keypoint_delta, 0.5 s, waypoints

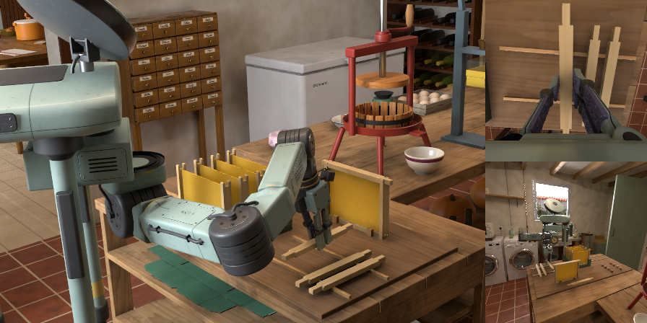R 141 679 1483, 19 97 17, 67 0 -74, 21. Base. Camera 1583, -2 31 95, 100 5 0

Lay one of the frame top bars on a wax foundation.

R466387587479500492463501543 B500500500
